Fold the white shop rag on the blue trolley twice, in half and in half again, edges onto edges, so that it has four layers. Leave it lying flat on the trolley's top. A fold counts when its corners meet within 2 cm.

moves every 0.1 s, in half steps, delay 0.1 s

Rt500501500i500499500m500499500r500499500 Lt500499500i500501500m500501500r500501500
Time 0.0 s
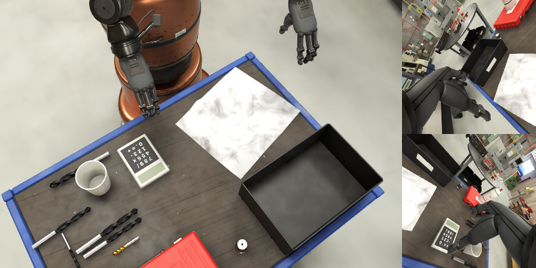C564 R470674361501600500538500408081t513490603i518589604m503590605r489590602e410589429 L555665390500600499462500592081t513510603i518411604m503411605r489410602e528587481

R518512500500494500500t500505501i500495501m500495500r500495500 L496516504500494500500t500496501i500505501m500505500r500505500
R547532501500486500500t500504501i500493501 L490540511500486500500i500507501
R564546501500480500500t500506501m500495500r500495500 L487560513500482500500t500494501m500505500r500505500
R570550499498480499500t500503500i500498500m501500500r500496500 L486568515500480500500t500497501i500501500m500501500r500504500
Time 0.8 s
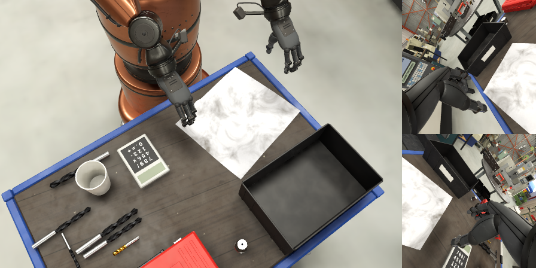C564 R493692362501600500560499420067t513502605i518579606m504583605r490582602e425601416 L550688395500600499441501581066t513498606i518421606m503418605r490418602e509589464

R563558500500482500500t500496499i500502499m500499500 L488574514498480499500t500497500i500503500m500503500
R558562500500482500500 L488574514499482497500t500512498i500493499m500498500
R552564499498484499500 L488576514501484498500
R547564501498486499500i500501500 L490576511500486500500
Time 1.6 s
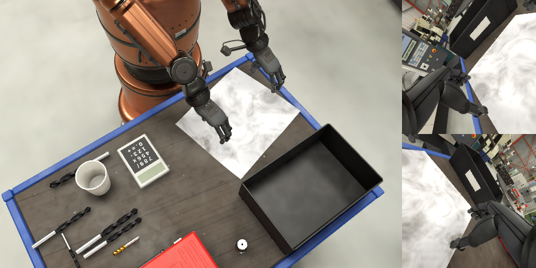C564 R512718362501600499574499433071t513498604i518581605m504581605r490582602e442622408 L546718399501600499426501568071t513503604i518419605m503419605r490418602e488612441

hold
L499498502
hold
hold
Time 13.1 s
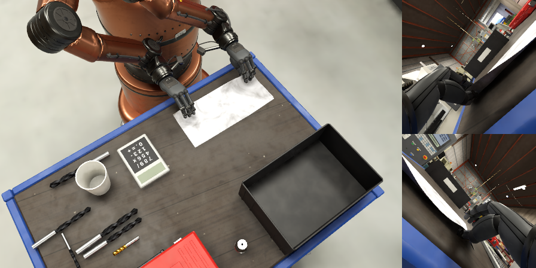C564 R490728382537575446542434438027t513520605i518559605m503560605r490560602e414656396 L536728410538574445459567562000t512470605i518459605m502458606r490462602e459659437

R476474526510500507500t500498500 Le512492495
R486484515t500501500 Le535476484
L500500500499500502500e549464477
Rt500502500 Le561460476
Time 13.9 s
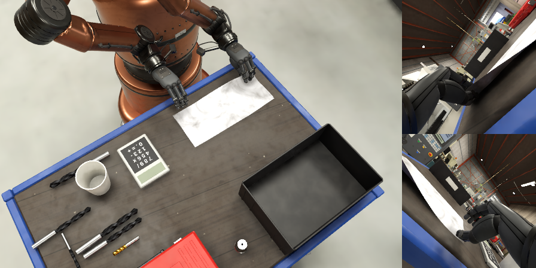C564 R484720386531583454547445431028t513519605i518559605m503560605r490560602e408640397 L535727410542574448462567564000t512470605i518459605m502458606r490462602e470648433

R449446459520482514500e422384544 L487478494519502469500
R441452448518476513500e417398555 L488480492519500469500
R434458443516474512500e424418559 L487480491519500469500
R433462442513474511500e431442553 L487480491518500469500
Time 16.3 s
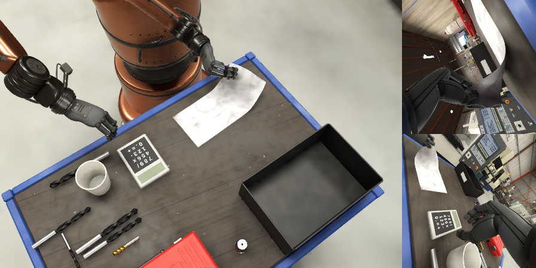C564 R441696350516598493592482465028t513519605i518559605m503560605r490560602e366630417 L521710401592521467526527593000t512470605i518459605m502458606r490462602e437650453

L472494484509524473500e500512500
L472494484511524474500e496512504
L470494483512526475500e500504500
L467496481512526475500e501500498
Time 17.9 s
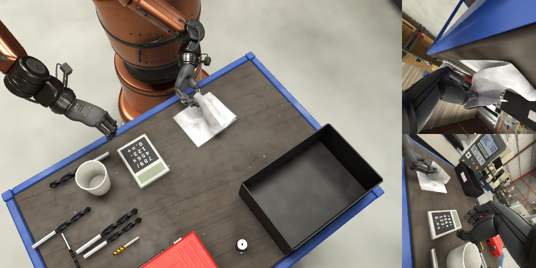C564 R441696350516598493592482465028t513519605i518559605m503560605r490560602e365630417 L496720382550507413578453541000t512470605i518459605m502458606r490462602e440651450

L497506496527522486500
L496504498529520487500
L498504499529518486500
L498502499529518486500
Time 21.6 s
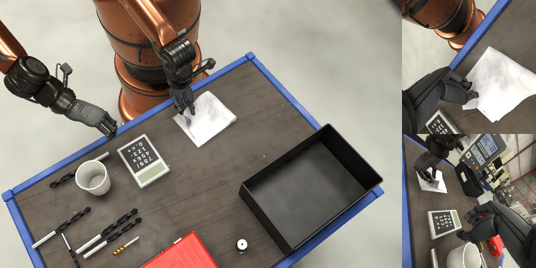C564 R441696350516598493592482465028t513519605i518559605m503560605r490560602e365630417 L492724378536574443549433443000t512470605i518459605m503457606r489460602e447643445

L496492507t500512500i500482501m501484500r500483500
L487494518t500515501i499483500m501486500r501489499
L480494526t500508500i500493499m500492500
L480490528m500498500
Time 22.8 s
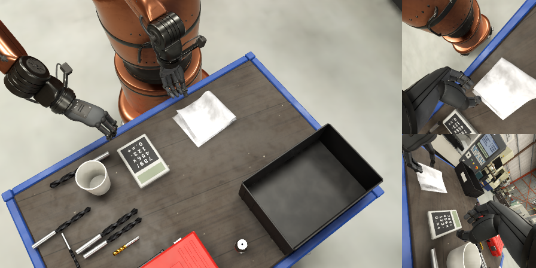C564 R441696350516598493592482465028t513519605i518559605m503560605r490560602e365630417 L486713387536574443549433443027t513480604i517440605m504440605r490440602e439633454

L508512488498500495500e495526497
L514526476495500487500e499538488
L514532471495500487500e502538487
L511528474495500491500e504534487
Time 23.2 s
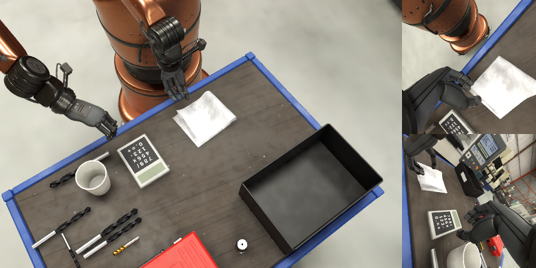C564 R441696350516598493592482465028t513519605i518559605m503560605r490560602e365630417 L488716384540571442544430445027t513480604i517440605m504440605r490440602e439639452

L511526478497500492500
L509524478496500494500
L505524480497500496500
L505522485
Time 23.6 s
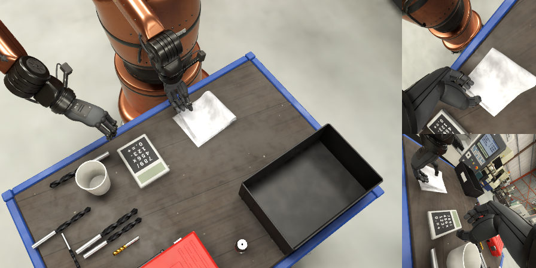C564 R441696350516598493592482465028t513519605i518559605m503560605r490560602e365630417 L490722379544568441541426446027t513480604i517440605m504440605r490440602e441645450

L504518487
L502516487
L501510494501500498500
L501502498
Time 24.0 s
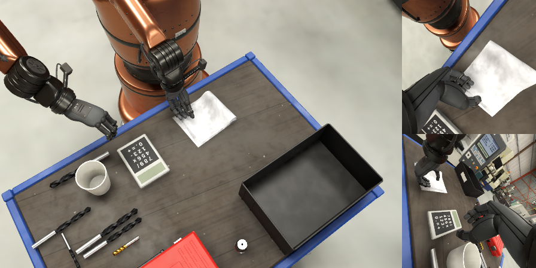C564 R441696350516598493592482465028t513519605i518559605m503560605r490560602e365630417 L491726376545567441540426446027t513480604i517440605m504441605r490440602e442648448

hold
hold
L506476505497500501500
L513450511496500503500
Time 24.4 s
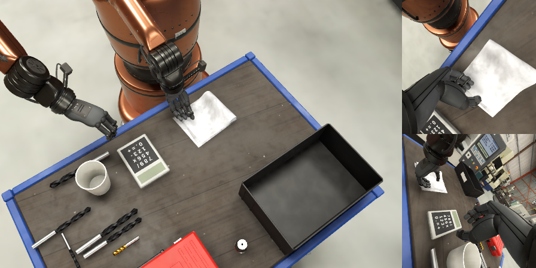C564 R441696350516598493592482465028t513519605i518559605m503560605r490560602e365630417 L491726376545567441540426446027t513480604i517440605m504441605r490440602e442647448

L521440521496500504500
L532442529495500506500t500507500i500494500m500494500r500493500
L542444536493500510500t500519500i500482500m500482500r500483500e503446513
L546446543491500509500t500521500i500479500m500481500r500482501
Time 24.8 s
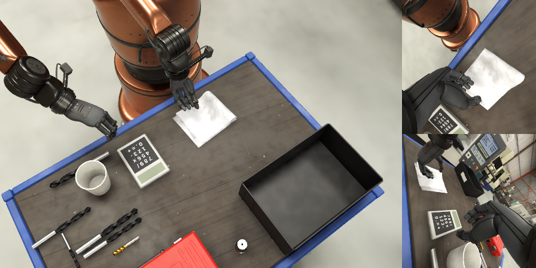C564 R441696350516598493592482465028t513519605i518559605m503560605r490560602e365630417 L496713381542566438543425449033t513483604i517438605m504438605r489437602e442635450

L549448546490500511500t500516500m500484500r500485500
L554450549490500511500
L558454551490498511500r500496499
L557456552489498513500e534446503
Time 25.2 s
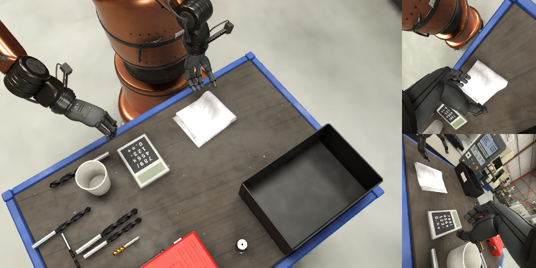C564 R441696350516598493592482465028t513519605i518559605m503560605r490560602e365630417 L507702391536565433549426455071t512502604i517419605m504419606r489420602e447622452

L558458553489500513500e540450500
L558460553489500513500e545450500
L558460553489500513500e552450499
L555464552490500511500e552456499
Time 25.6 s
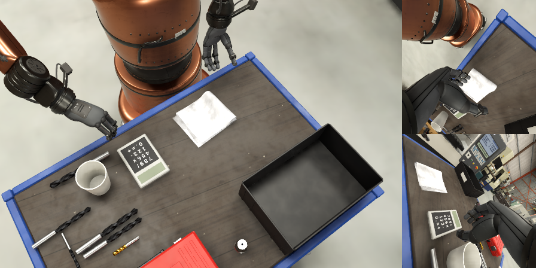C564 R441696350516598493592482465028t513519605i518559605m503560605r490560602e365630417 L519693402531562428556427461071t512503604i517419605m504419606r489418602e457611452

L535478533495498506500
hold
L500500500500500500500
hold
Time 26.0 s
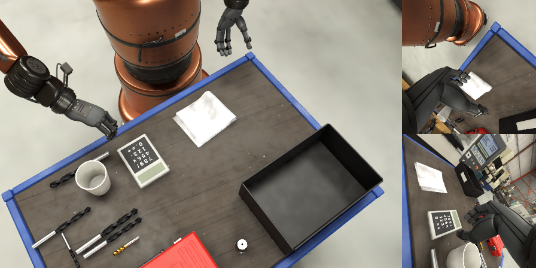C564 R441696350516598493592482465028t513519605i518559605m503560605r490560602e365630417 L525689408529560426560428464071t512503604i517419605m504419606r489418602e461608452

hold
hold
hold
hold
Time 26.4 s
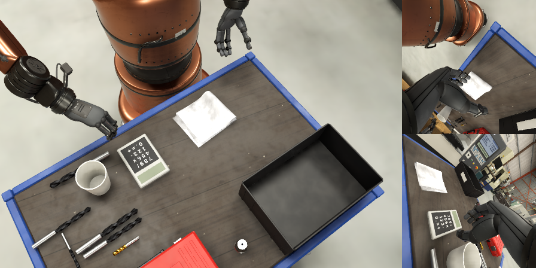C564 R441696350516598493592482465028t513519605i518559605m503560605r490560602e365630417 L525690408528560426559428464071t512503604i517419605m504419606r489418602e461608452

hold
hold
hold
hold
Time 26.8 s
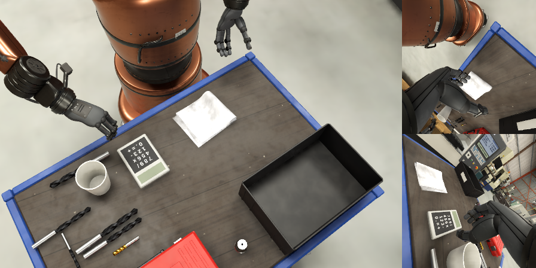C564 R441696350516598493592482465028t513519605i518559605m503560605r490560602e365630417 L525690408528560426559428464071t512503604i517419605m504419606r489418602e461608452

hold
hold
hold
hold
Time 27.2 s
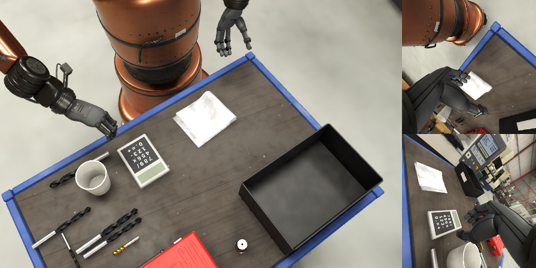C564 R441696350516598493592482465028t513519605i518559605m503560605r490560602e365630417 L525690408528560426559428464071t512503604i517419605m504419606r489418602e461608452

done
